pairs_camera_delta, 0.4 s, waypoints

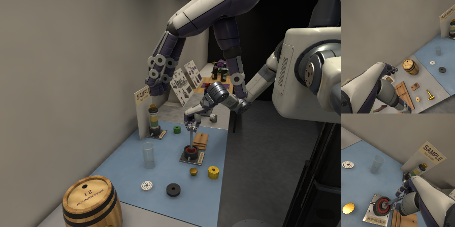R 103 75 856, 1 92 40, -88 -19 44, 7, tips 15 31 125, 15 62 125, 6 43 74, -10 40 66, -21 39 60. L 42 -39 262, 4 91 42, 94 11 -32, 96, tips 15 12 123, 21 -106 124, 4 -106 125, -13 -107 122, -28 -104 102. Base. Camera 608, -4 -91 -42

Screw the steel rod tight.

R: position x=+0 y=-1 z=-1 grip=-1 thumb thumb_x=+0 thumb_y=+0 thumb_z=+0 index index_x=+0 index_y=+0 index_z=+0 middle middle_x=+1 middle_y=+1 middle_z=+1 ring ring_x=+0 ring_y=+0 ring_z=+0 little little_x=+0 little_y=+0 little_z=+0 | L: position x=+0 y=+0 z=+0 | base forward=+0 left=+0 turn_left=+0.0
